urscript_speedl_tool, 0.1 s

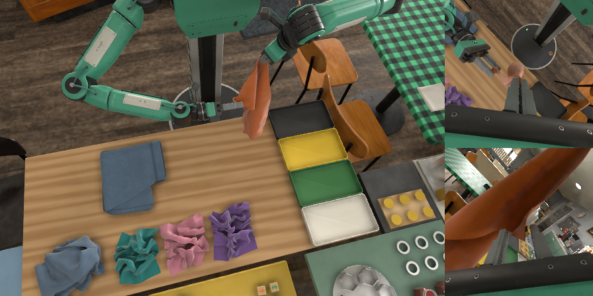R 89 935 592, 98 2 21, 13 -85 -52, 36. L 156 732 633, -32 91 27, 65 0 76, 2. Base. Camera 1293, 3 91 41, 100 -3 0

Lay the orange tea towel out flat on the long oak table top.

speedl(in_tool([0.000, 0.000, 0.000, 0.00, 0.00, 0.00]), a=5) # right
rq_move(187) # right
speedl(in_tool([0.000, 0.000, 0.000, 0.00, 0.00, 0.00]), a=5) # left
rq_move(248) # left
set_base([0.000, 0.000, 0.00])
